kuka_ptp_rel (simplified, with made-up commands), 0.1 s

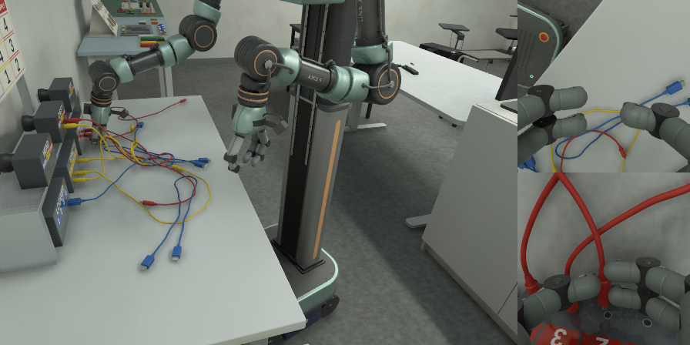R joints 19 2 58 -16 -67 -72, 545 -322 20, 17 -28 -94, 25 94 -24, 3, tips 0 -11 131, 12 8 131, -12 11 132. L joints -14 13 124 13 -105 -149, 352 273 171, 8 -1 -100, 92 39 7, 24, tips 0 21 129, 12 -20 131, -12 -20 130. Torso joints 887. Base. Camera 715 838 580, -49 -69 -53, -83 56 5

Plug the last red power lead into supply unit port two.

R: PTP_REL {A1 0.89, A2 -0.12, A3 -1.07, A4 -0.27, A5 -0.43, A6 0.47}
R: GRIP(0.0)
L: GRIP(23.7)
